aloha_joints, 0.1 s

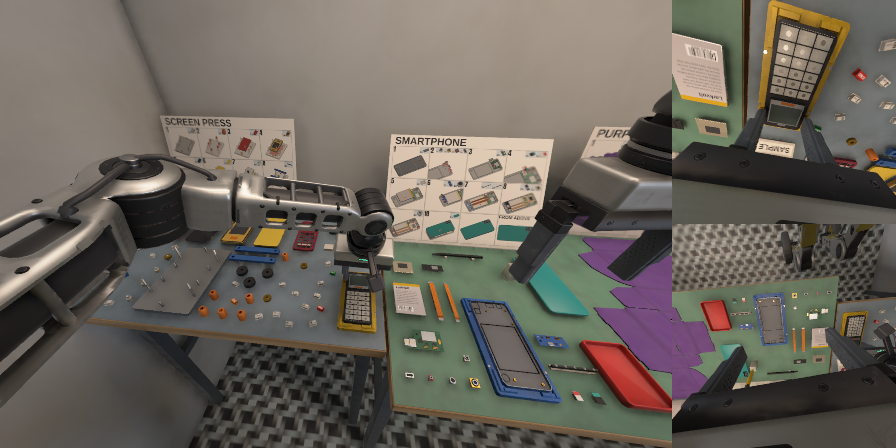R joints 104 73 -70 129 -64 112 -118, 289 -277 250, 0 0 -100, 0 100 0, 110. L joints 92 0 -105 80 82 -74 74, 462 -67 39, 21 0 -98, 14 99 3, 50. Torso joints 405. Base. Camera 127 -3 442, 80 -3 -60, -3 -100 0
[1.601, 0.004, -1.829, 1.400, 1.434, -1.288, 1.290, 0.45, 1.814, 1.272, -1.219, 2.254, -1.119, 1.963, -2.056, 1.00, 0.405, 0.000, 0.000, 0.000]

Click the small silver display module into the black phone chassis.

[1.572, -0.005, -1.777, 1.294, 1.555, -1.347, 1.162, 0.45, 1.814, 1.272, -1.219, 2.255, -1.119, 1.963, -2.055, 1.00, 0.405, 0.000, 0.000, 0.000]
